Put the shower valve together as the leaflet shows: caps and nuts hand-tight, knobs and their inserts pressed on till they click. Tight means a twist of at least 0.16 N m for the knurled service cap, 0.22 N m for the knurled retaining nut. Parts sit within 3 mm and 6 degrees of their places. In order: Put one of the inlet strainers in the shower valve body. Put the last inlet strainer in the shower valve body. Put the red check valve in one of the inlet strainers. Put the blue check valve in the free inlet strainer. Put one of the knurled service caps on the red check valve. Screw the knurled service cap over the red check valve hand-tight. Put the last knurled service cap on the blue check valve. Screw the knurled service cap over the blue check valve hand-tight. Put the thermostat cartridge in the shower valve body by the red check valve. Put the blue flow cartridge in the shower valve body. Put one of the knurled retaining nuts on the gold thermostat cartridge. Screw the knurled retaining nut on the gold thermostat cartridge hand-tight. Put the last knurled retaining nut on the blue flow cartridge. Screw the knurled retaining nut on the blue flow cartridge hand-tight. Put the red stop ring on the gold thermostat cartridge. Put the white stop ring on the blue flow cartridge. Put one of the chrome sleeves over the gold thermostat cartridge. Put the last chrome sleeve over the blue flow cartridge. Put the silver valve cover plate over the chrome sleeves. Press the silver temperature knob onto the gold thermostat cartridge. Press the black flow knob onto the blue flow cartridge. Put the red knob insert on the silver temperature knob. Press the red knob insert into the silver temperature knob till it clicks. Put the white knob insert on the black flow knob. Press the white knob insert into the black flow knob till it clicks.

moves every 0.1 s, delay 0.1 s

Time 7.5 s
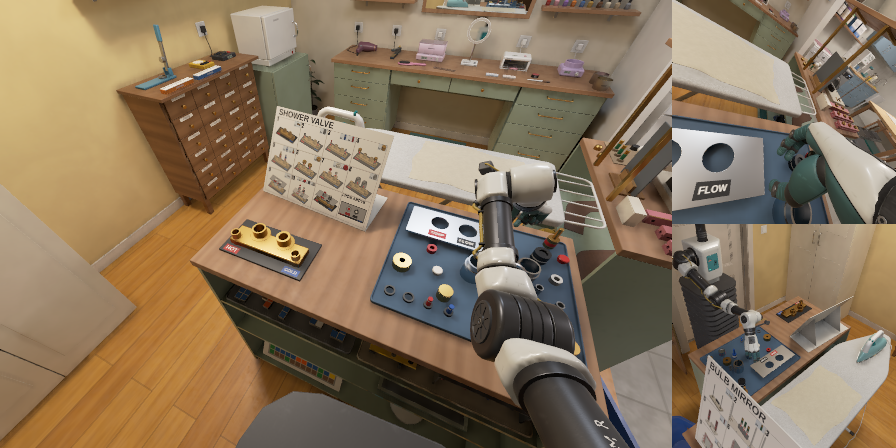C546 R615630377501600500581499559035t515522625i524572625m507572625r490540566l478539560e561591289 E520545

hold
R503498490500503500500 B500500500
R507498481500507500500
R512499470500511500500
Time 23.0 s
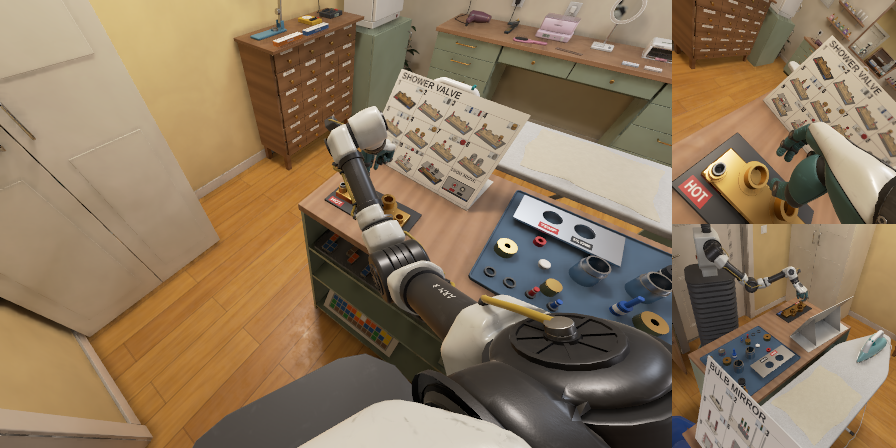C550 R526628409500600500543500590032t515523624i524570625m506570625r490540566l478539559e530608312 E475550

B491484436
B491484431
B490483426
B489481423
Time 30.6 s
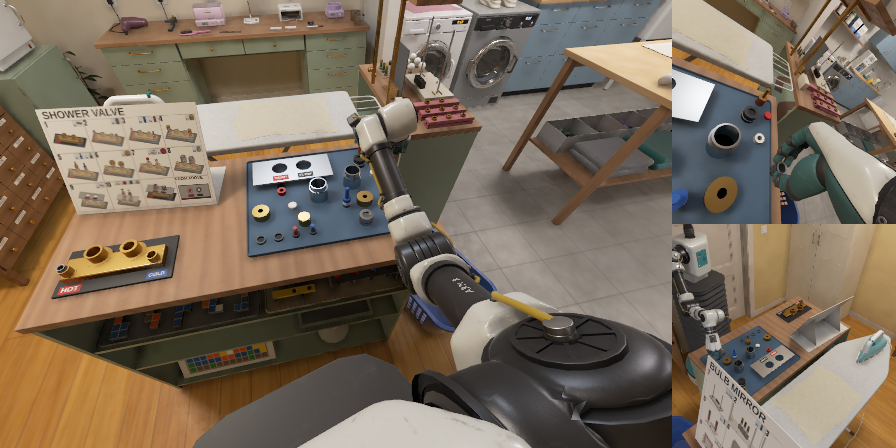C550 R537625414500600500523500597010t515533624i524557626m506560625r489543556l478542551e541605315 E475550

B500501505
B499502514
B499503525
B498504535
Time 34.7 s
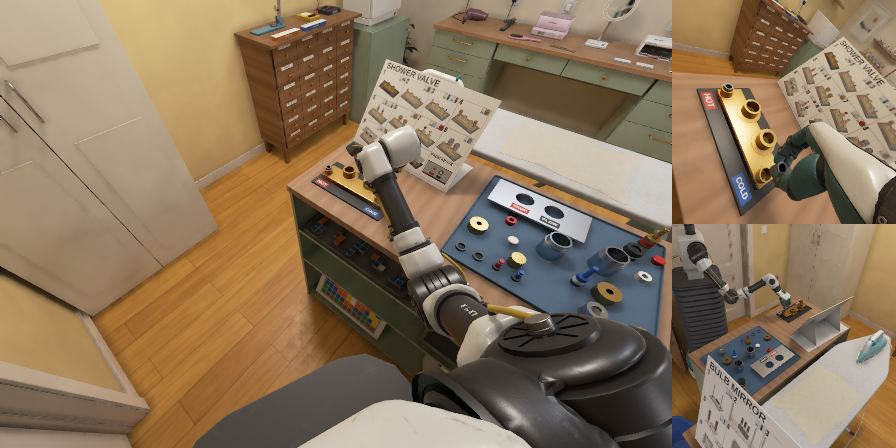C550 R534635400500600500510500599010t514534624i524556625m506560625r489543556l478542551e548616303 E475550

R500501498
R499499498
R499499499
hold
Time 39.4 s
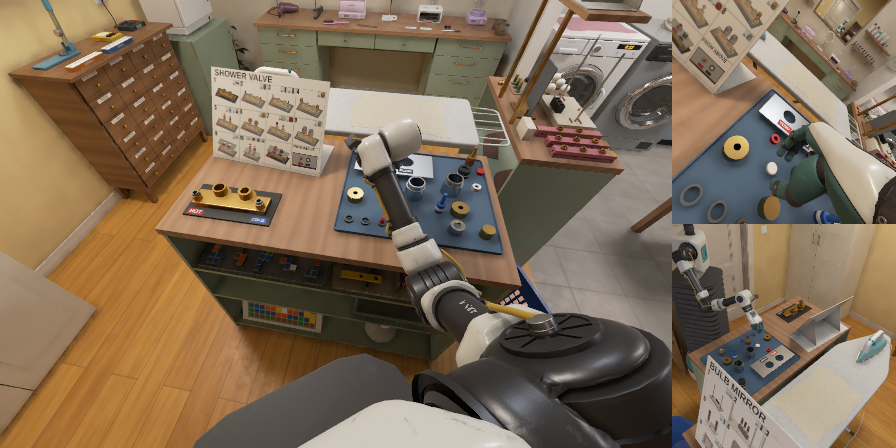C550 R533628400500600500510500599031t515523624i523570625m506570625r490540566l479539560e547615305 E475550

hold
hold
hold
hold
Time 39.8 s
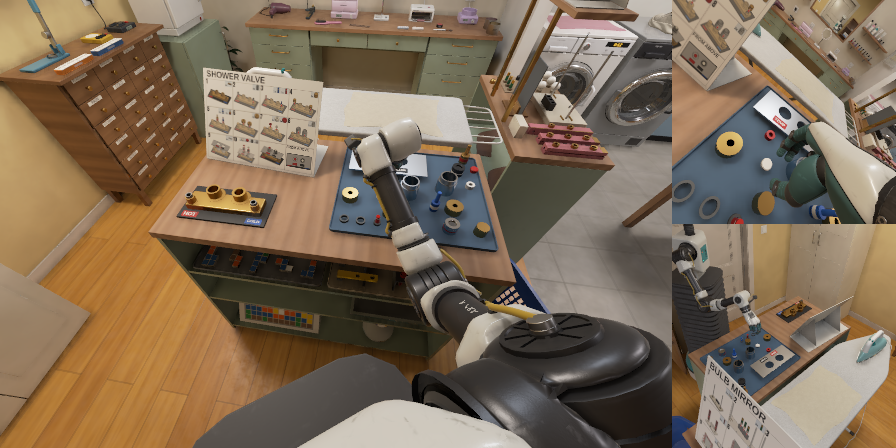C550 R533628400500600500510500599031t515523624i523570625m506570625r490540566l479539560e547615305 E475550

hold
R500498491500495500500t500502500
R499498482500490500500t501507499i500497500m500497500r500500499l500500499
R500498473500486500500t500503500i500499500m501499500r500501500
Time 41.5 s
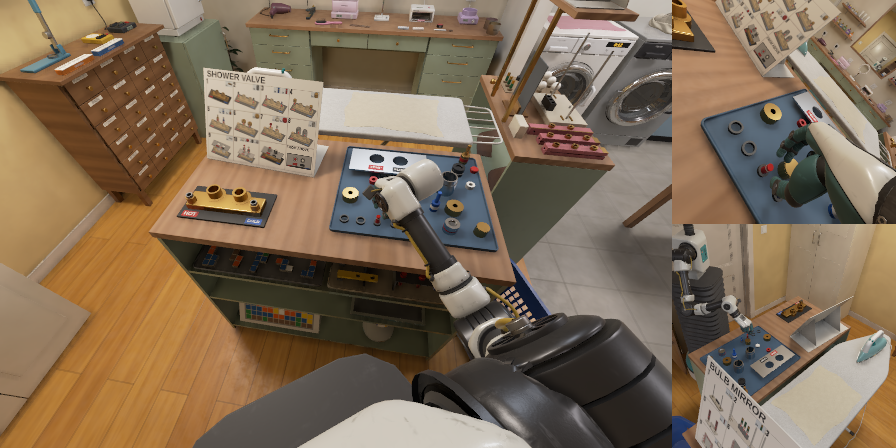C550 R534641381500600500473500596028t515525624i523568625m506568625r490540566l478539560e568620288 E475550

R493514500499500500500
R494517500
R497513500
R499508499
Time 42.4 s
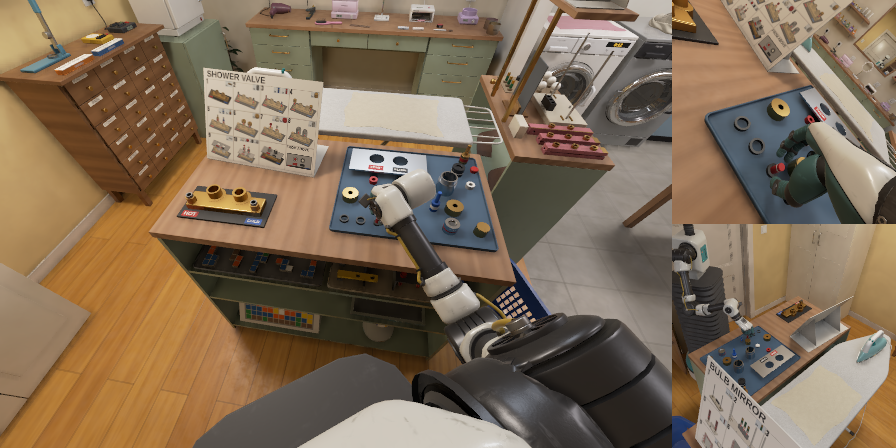C550 R532648381500600499473501596025t515527624i523567625m506566626r490540566l478539560e564622286 E475550

Rt500503500i500496500m500495499
Ri500495500m500495500
Rt500503501i500494500m500495500
Rt500503500i500495500m500496500
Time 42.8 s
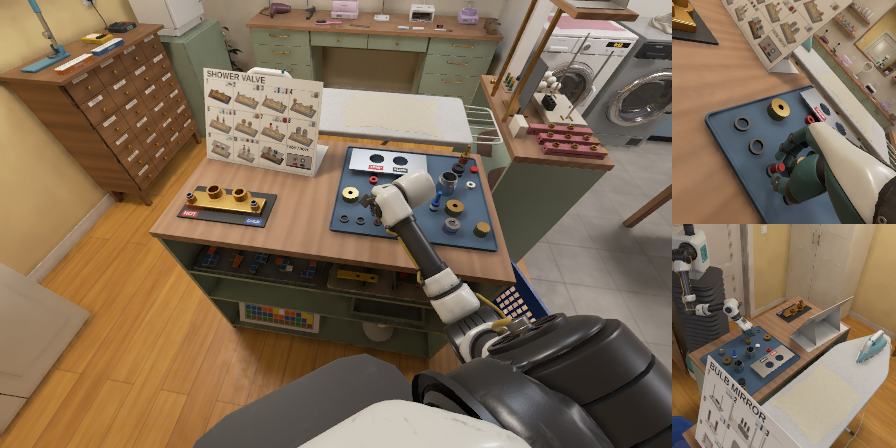C550 R532648381500600499473501596014t516530624i523560626m506559625r490540566l478539560e564622286 E475550

Rt499504500i500494500m500495500
Rt499505500i500494500m500495500
Ri500494500m500495500
Rt500501499i500498499m500499499
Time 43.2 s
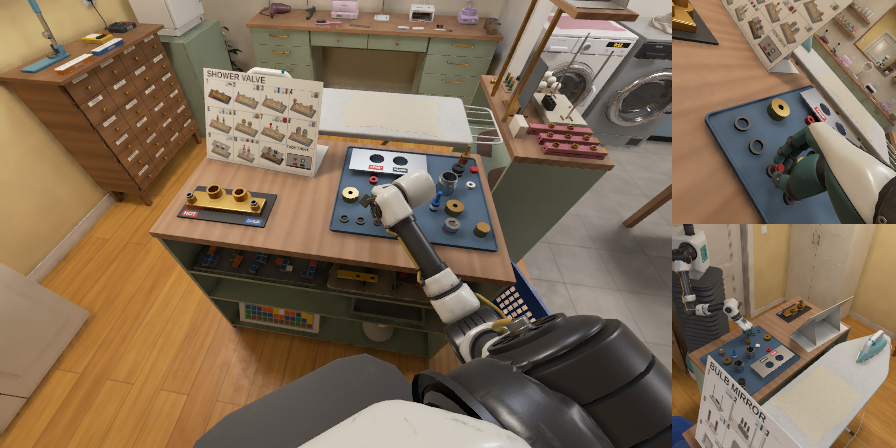C550 R532648381500600499473501596006t515534625i524555626m506555626r490540566l478539560e564622286 E475550

Rt501506498i499498498m500498498r500500499l501500499
Rt501511496i499497498m500496497r500500497l501500497
Rt501510497
Ri499495498r500500497
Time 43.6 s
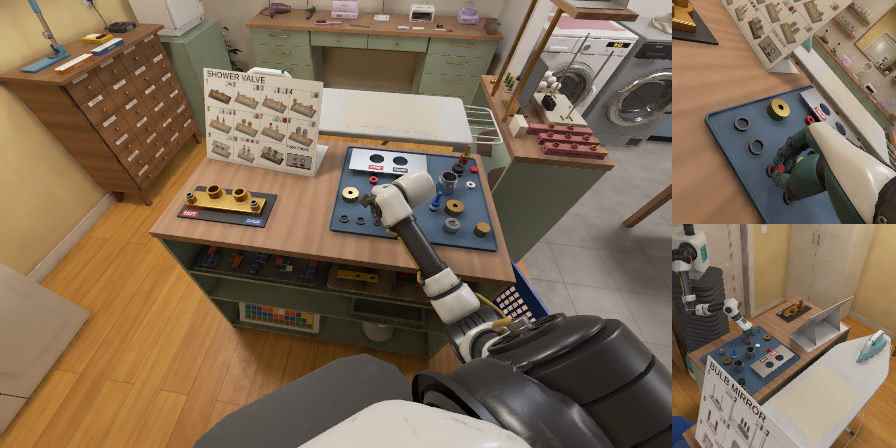C550 R532648381500600499473501596004t515535624i524554625m507554625r490540564l479539557e564622286 E475550

Rm499495498r500500497l501500497
hold
Ri499496499r500500497
R499499500r500500497l500500498
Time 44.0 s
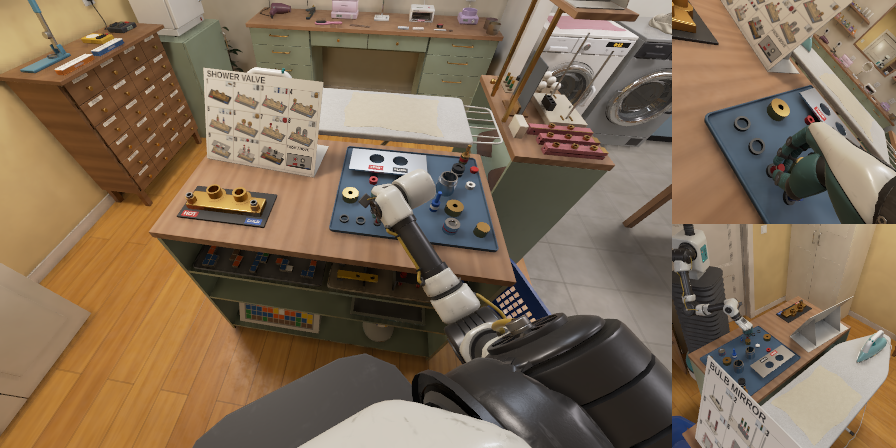C550 R532648381500600499473501596003t515535624i524554625m506554625r490540561l479539555e564622286 E475550

hold
hold
Rr500501498l500501498
hold
hold
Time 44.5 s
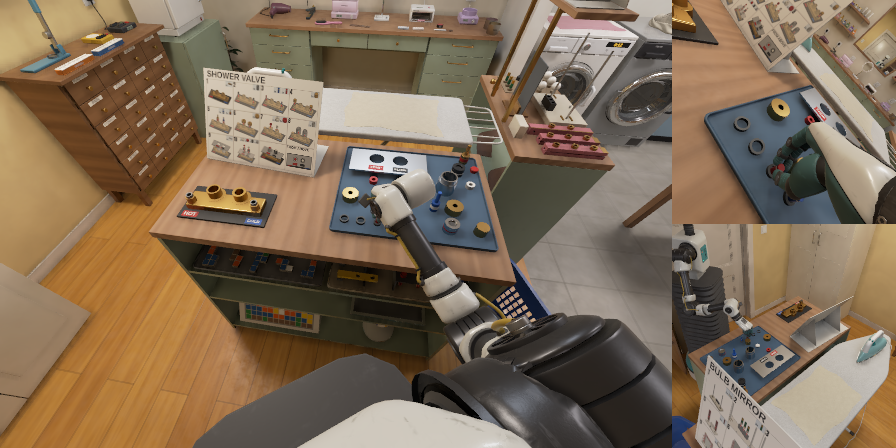C550 R532648382500600499473501596003t516535624i524554625m506554625r491540558l479540552e564622286 E475550

R499489499t500508498r499501499l500501499
R499479499
R500466500
R500460499r500502499l500501500
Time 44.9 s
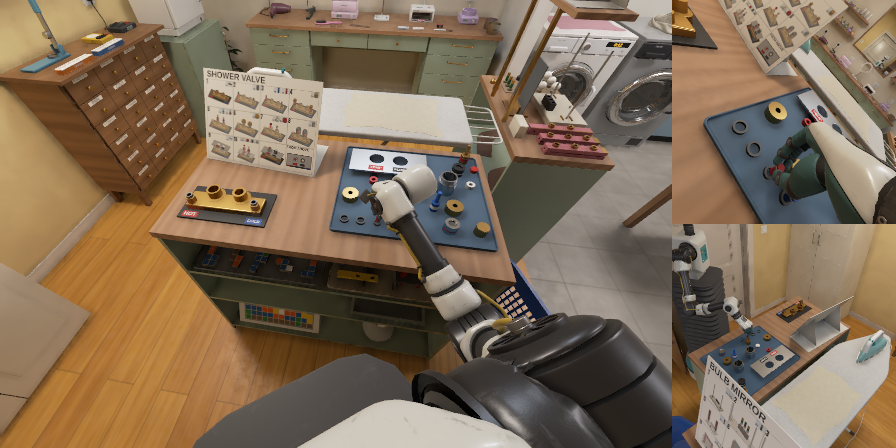C550 R532642382500600499473500596004t515535624i524554625m506554625r490541557l478541551e565621288 E475550

R499456499
R499459499
R499467499
R499477499
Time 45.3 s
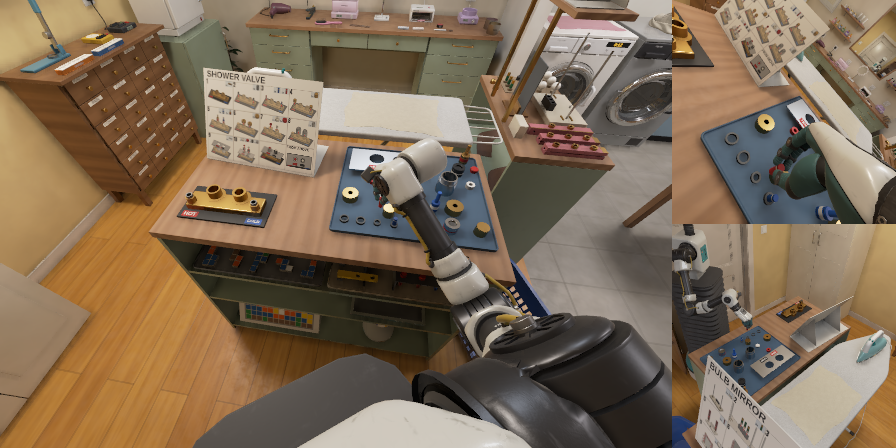C550 R532627382500600500473500596003t515535624i524554625m506554625r490543556l478542551e567617294 E475550

R499488499
hold
hold
hold
B501500503
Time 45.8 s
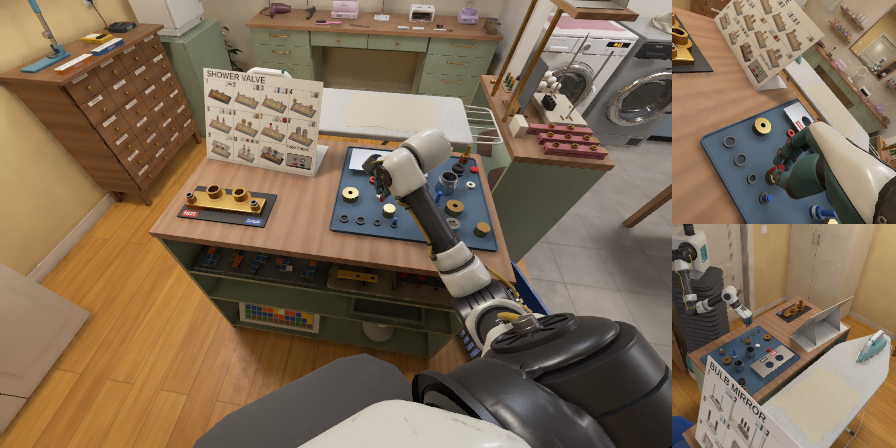C550 R532624381500600499473501596003t515535624i524554625m506554625r490543556l478542551e567616296 E475550

Rt499508497 B504500511
B509501523
R498499501 B514502536
B518503546
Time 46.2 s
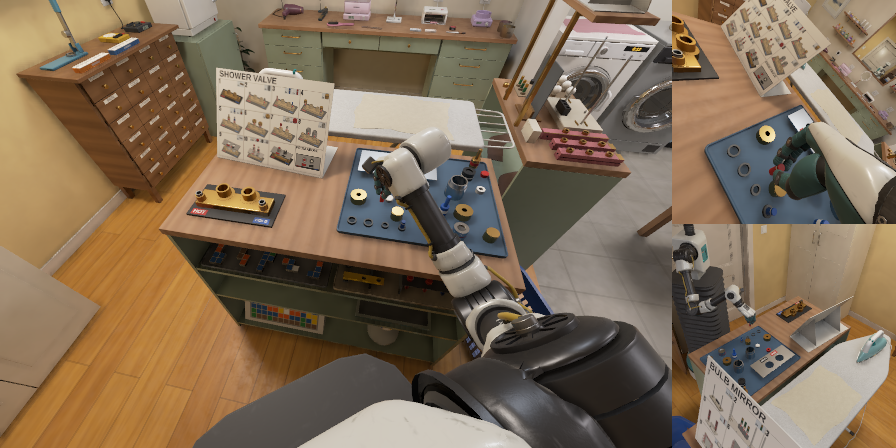C550 R532624382500600500473500596003t515535624i524554625m506554625r490543556l478542551e567616297 E475550

B522503556
B525504564
B528505572
B529505575
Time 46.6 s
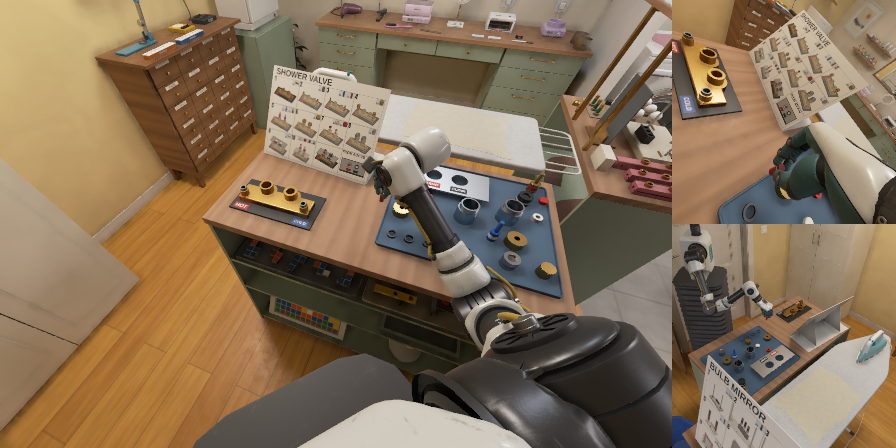C550 R532624382500600500473500596003t515535624i523554625m506554625r490543556l478542551e566616296 E475550

B529505576
B530505578
B529505575
B528504571
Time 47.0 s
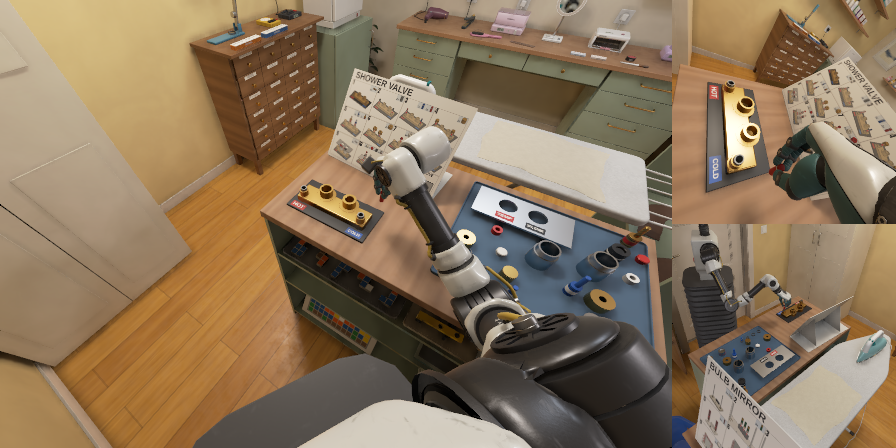C550 R532624381500600499473501596003t515535624i523554625m506554625r490543556l478542551e567616295 E475550

B525504564
B521503556
B517503546
B514502535
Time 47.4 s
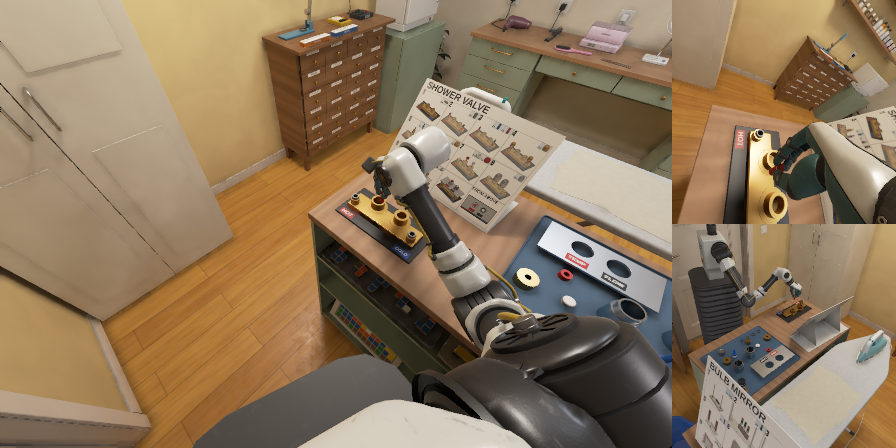C551 R532624381500600499473501596003t515536624i523554625m506554625r490543556l478542551e568616295 E475550

B509501523
B504500511
hold
hold
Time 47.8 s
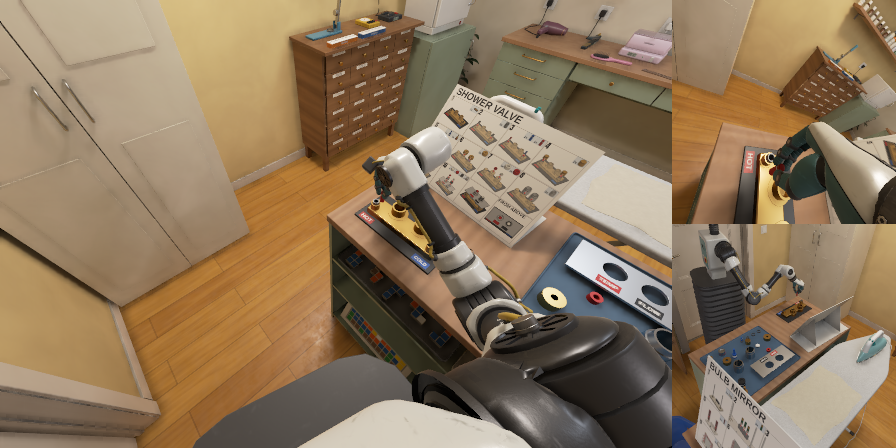C550 R532624381500600499473501596003t515536624i523554625m506554625r490543556l478542551e568616295 E475550

hold
hold
hold
hold
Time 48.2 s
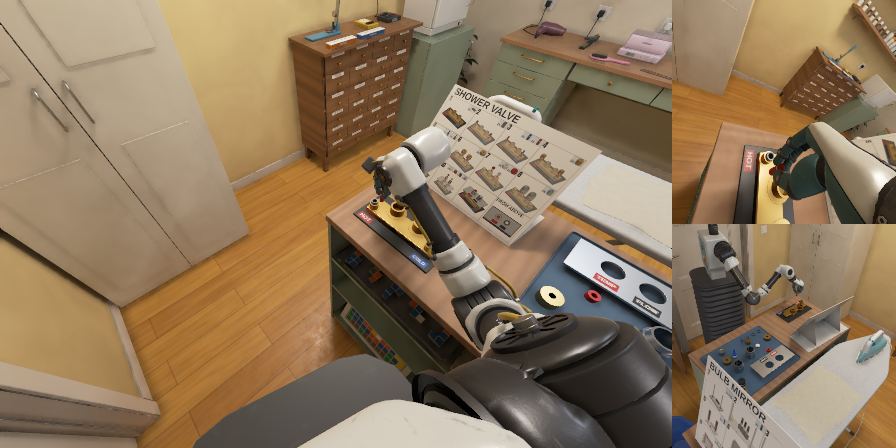C550 R532624382500600499473501596003t515536624i523554625m506554625r490543556l478542551e567616296 E475550

hold
hold
R496498510
R493499522
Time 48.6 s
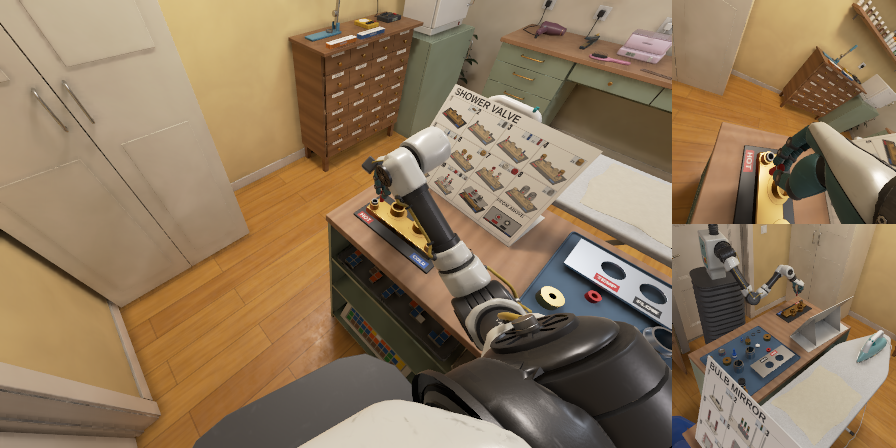C550 R532624383500600499473501596003t515536624i523554625m506554625r490543556l478542551e566616297 E475550

R490505531500501500500
R490511531
R493516520501501500500
R496516509t499510497i499495498m500495498
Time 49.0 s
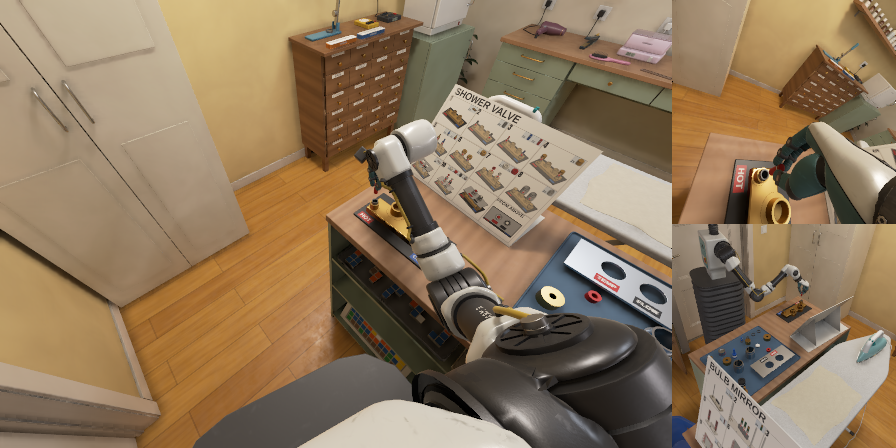C550 R529628394500600499474501597003t515536624i523554625m506554625r490543556l478542551e555615302 E475550

R499512501t499511496i499494497m500494497
R500506499t499508498i499496498m500496498
R500502498m500495498
hold
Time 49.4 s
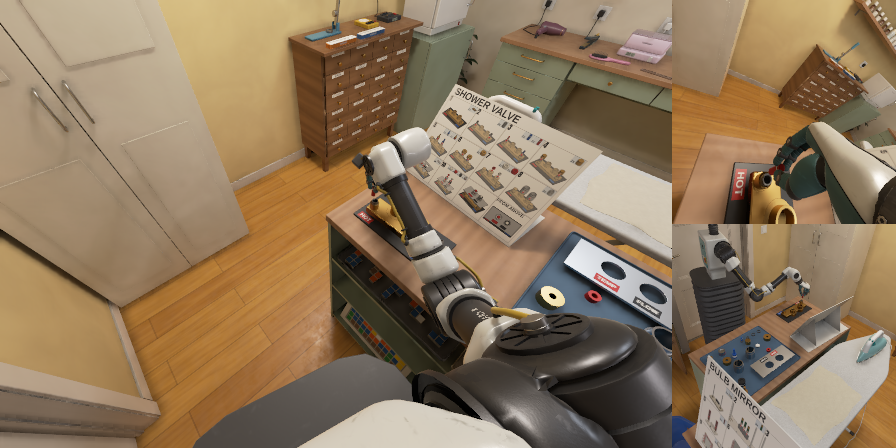C550 R528632395500600500474500597003t514535624i524553625m506554625r490543556l478542551e554616301 E475550

R499499499
hold
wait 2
R502502495500500498500
R505507492
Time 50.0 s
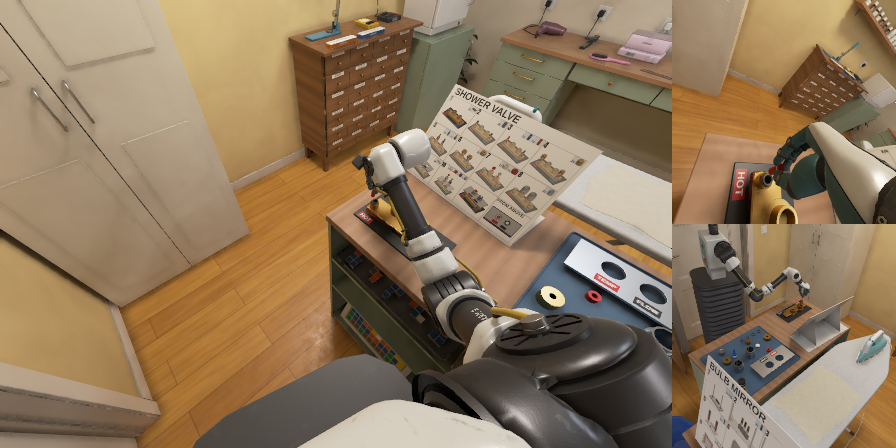C550 R528632395500600500474500597003t514535624i523553625m506554625r490543556l478542551e554617301 E475550

R504511493500500498500
R502511497
R499513498
R499514499
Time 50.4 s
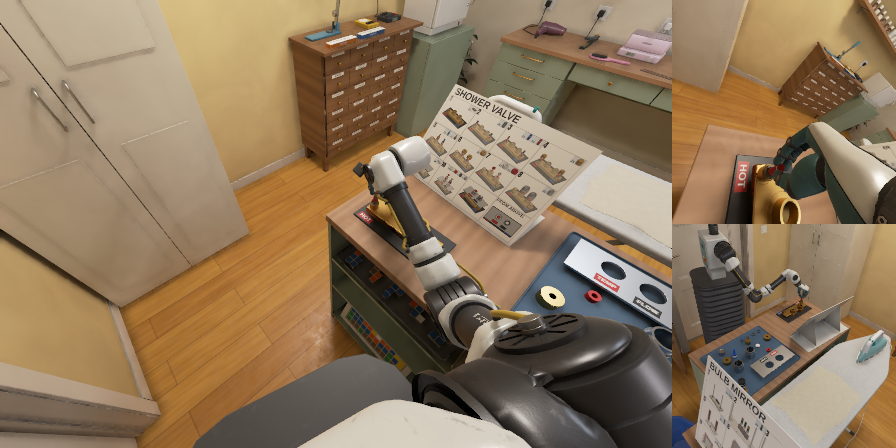C550 R530638393502600500474501597003t514535624i523553625m506554625r490543556l478542551e555618298 E475550

R499509499
Rt501508497i499497499m500495497
hold
hold
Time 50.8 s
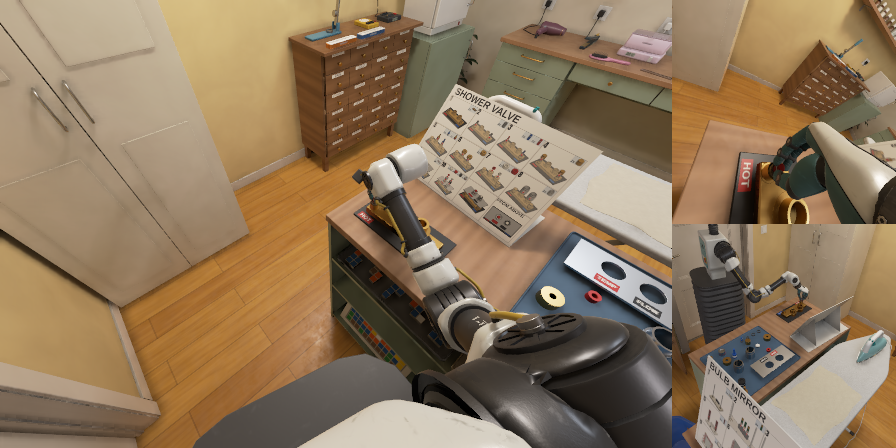C550 R530641393502600500474501597003t515535624i523554625m506554625r490543556l478542551e555619297 E475550

Rt500504499i500498500m500497499
R499498499500499500500t499500501i500499500m500500501
Rt499498500i500502499m500502500
R500497499500500500500t500496500i500505500m500504500
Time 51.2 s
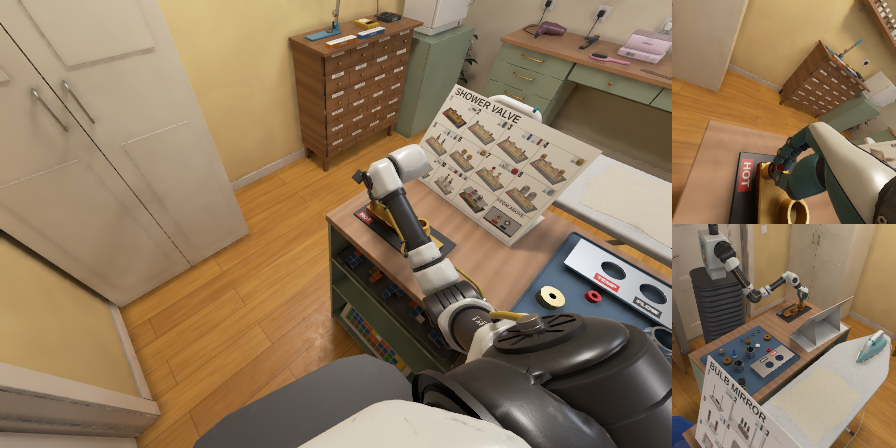C550 R530641393502600500473501596006t514534624i524554625m506555626r490543556l478542551e555619297 E475550

R500491498t500491499i501511500m500512499r500499502l500499501
R500482499t500491500i500512500m500513499r500497503l500500503
R499474499501500501500t500496500i500508500m500508500r500498506l500499504
R499471499i500503500m500502500r500499504l501497504
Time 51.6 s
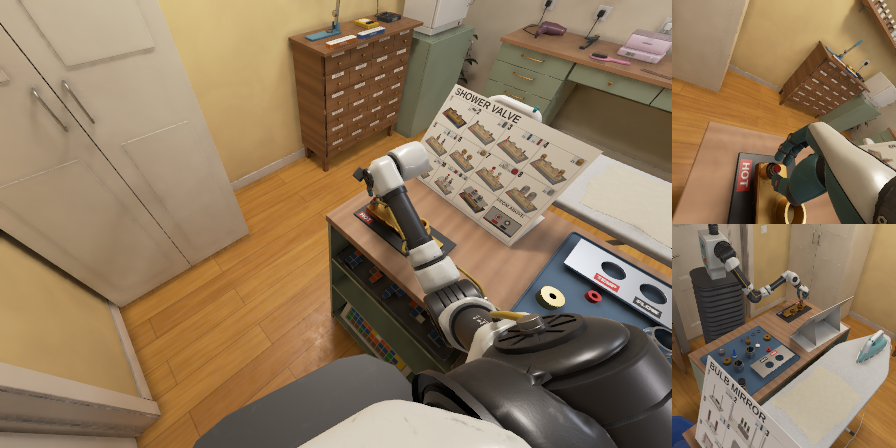C550 R530636393502600500474500596026t514526624i524566625m506568625r490540559l478541554e556618299 E475550

R499474499500500501500m500499501r500500503l501498505
R500481499r500500502
R500489498500500501500r500500502
Rr500500502l500500502
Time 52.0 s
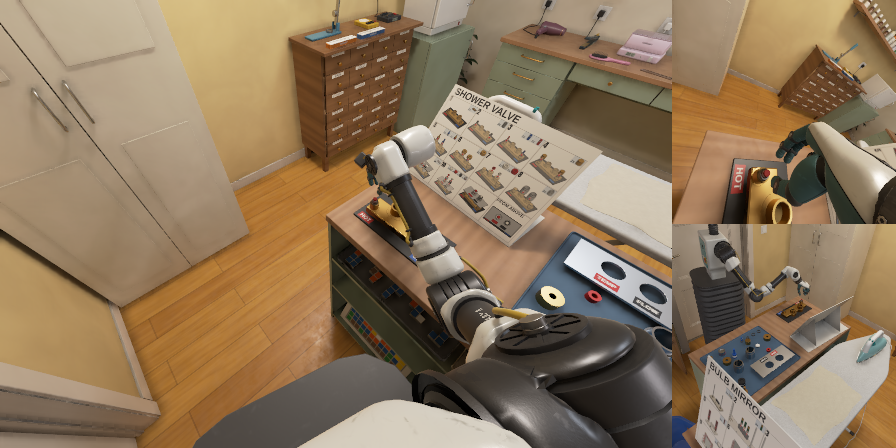C550 R530629393501600500474500596025t515527624i524566625m506567626r490540563l479539558e557616301 E475550

Rr500500502
Rr500500502
Rr500500502
B500500498
B500501492
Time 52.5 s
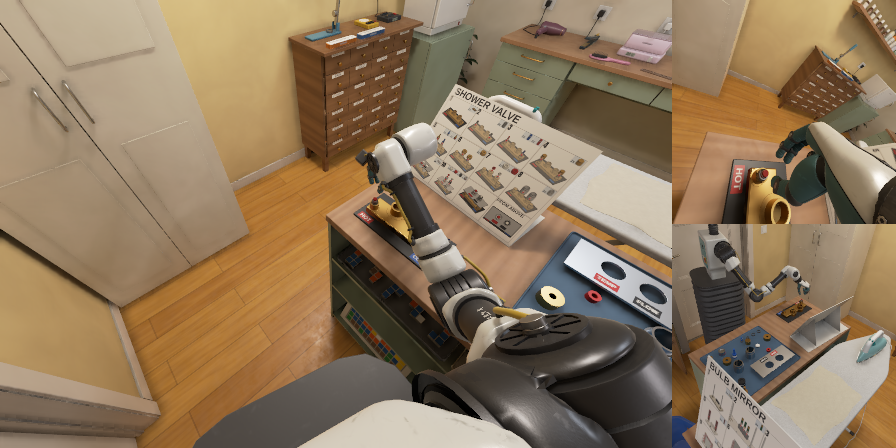C550 R530628393500600500474500597025t515527624i524566625m506567626r490540566l478539560e557616301 E475550

R499498499 B499501484
B498502475
B498502466
R500498498 B498503457
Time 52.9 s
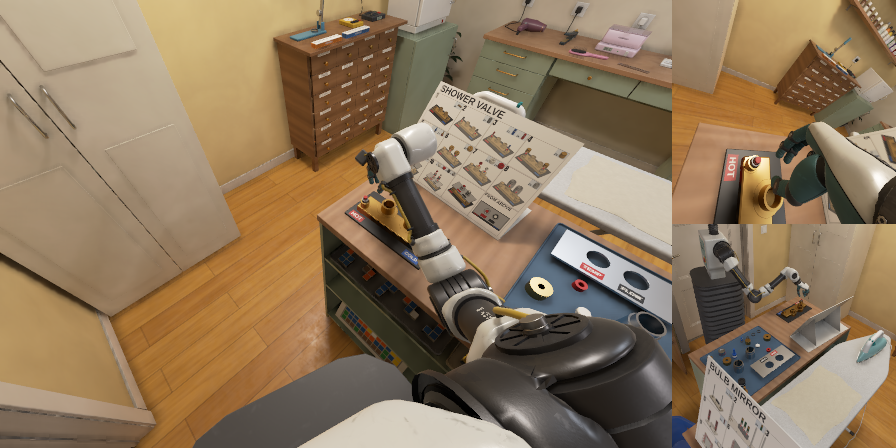C550 R530628393500600500474500597025t515527624i524566625m506567626r490540566l478539560e557616301 E475550

B498504450
B498504444
B497504437
B496505431
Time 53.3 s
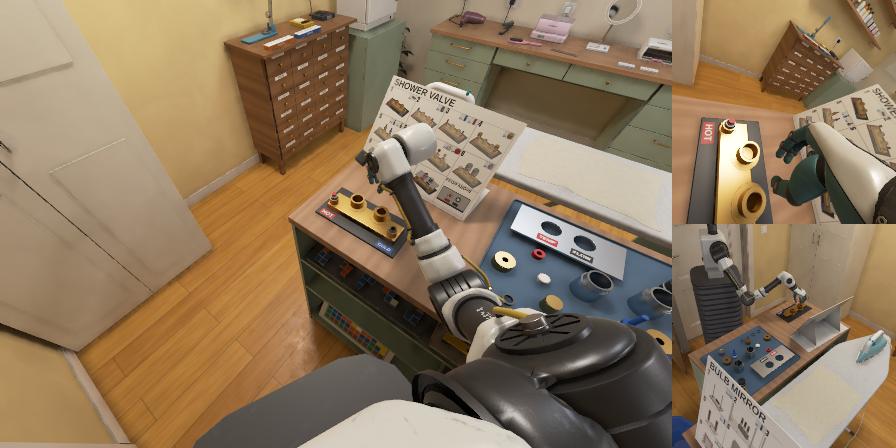C550 R530628393500600500474500597025t515527624i524566625m506567626r490540566l478539560e557616301 E475550

B496506427
B497506424
B497506420
B496506417
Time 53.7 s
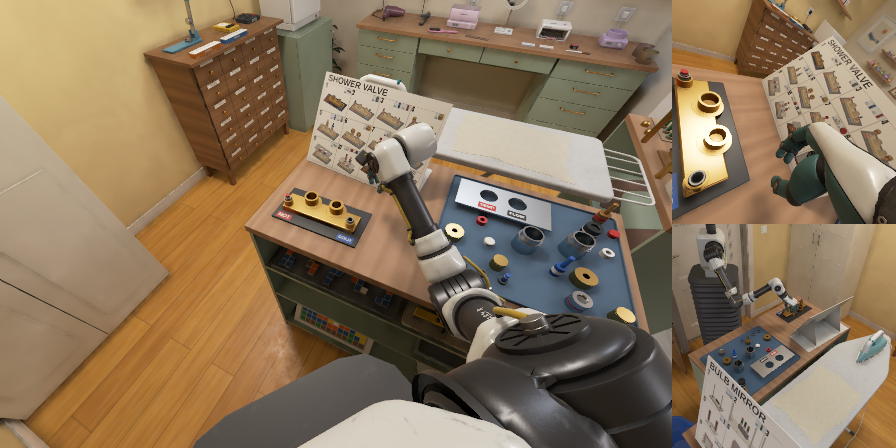C550 R530628393500600500474500597025t515527624i524566625m506567626r490540566l478539560e555616303 E475550

B496506417
B496506419
B496506420
B497506420
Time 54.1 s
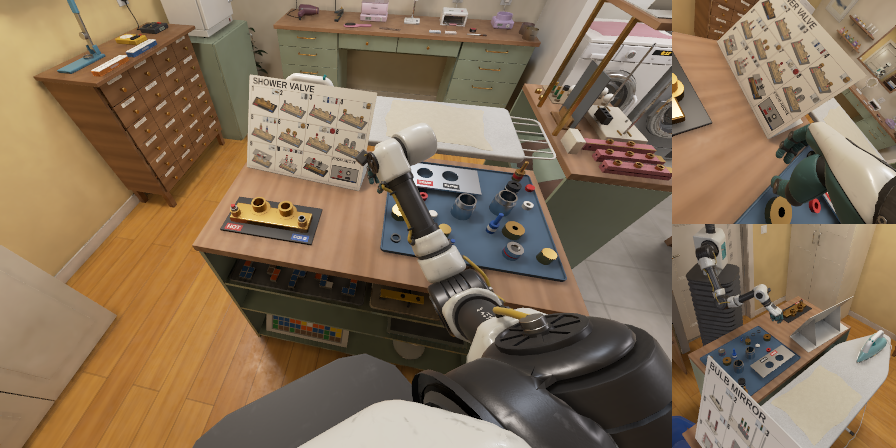C550 R530628393500600500474500597025t515527624i524566625m506567626r490540566l478539560e557616301 E475550

B497506423
B497505428
B497505433
B497504438
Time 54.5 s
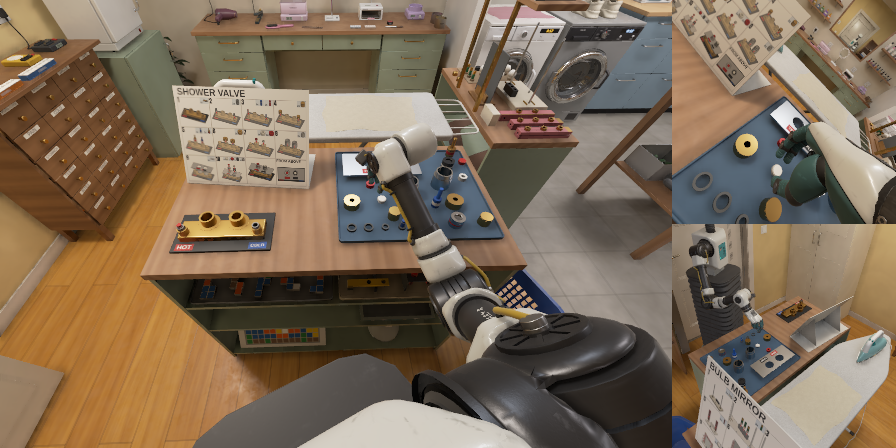C550 R530628393500600500474500597025t515527624i524566625m506567626r490540566l478539560e557615301 E475550

B497504445
B498503453
B498503460
B498502468
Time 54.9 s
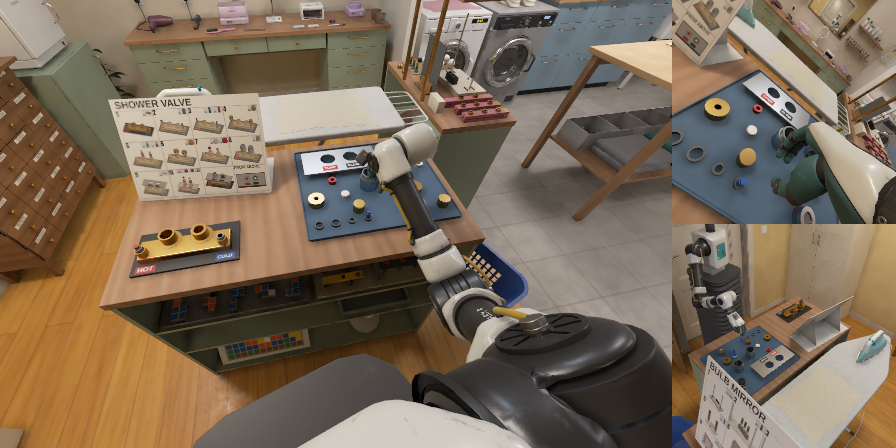C550 R530628393500600500474500597025t515527624i524566625m506567626r490540566l478539560e556615302 E475550

B499502476
B499501485
hold
hold
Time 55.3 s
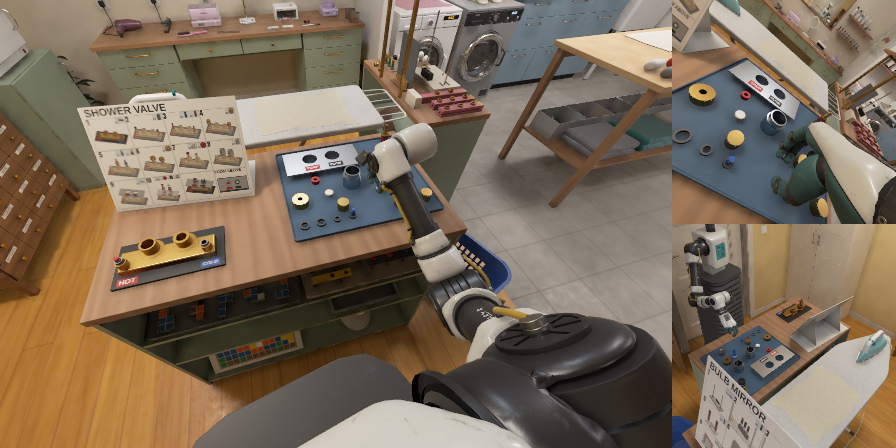C550 R530628393500600500474500597025t515527624i524566625m506567626r490540566l478539560e557616301 E475550

hold
R495498498500505500500t500499501i500502501m500502500 B500500500
R491498497500510500500
R487498496500516500500i500501500
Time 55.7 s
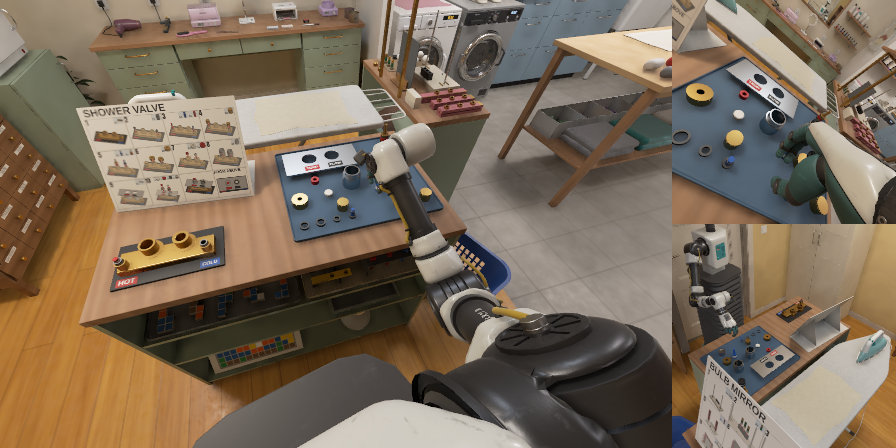C550 R528628392500600500480500598027t514526625i524568626m506568626r490540566l478539560e554617301 E475550

R485498495500519500500
R484499495500521500500
R484499495500521499500
R484499495500521499500
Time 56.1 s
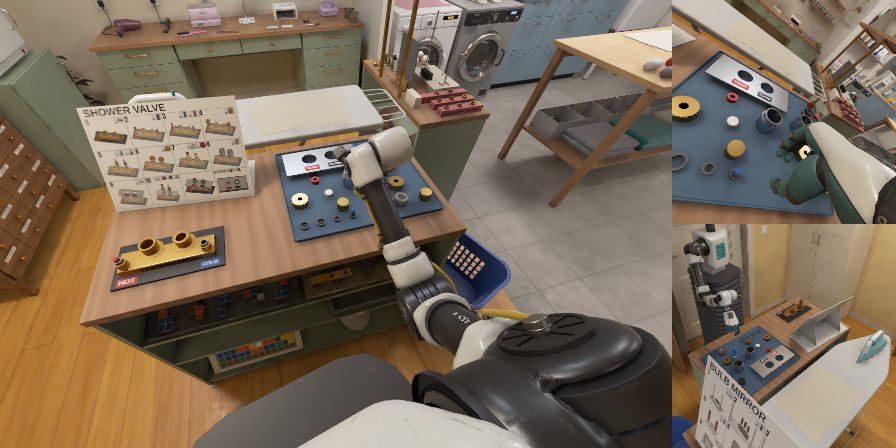C550 R523628391500600500507500600027t514526625i524568625m506569626r490540566l478539560e540619300 E475550

R484498495500521499500
R484498495500520500500
R484499495500520500500
R484500495500521500500
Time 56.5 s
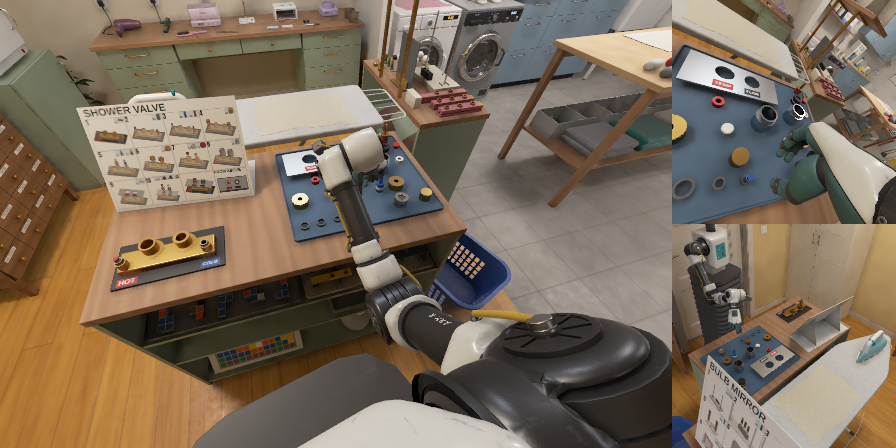C550 R517628390500600500535500594027t514526625i524568625m506569626r490540566l478539560e526618299 E475550

R485503495500520499500
R488515496500515499500
R492527497500510500500
R496531497500505500500
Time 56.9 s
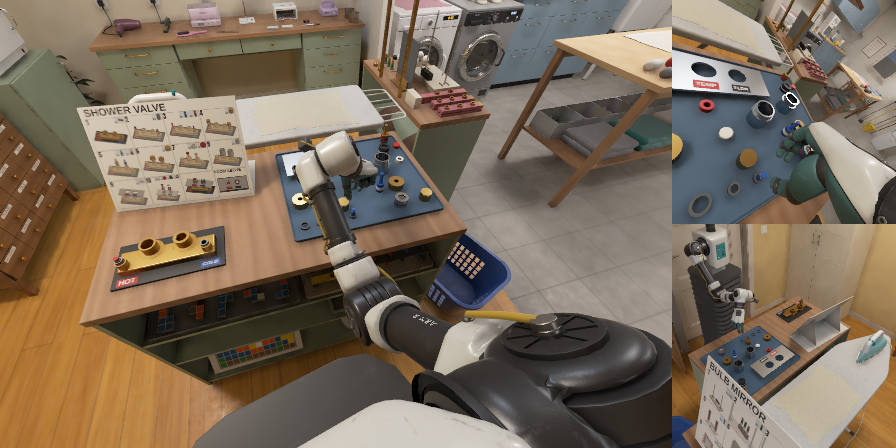C550 R512636389500600500555500584027t514526625i524568625m506569626r490540566l478539560e519617297 E475550

R499524498
R499514499
R499505499
hold
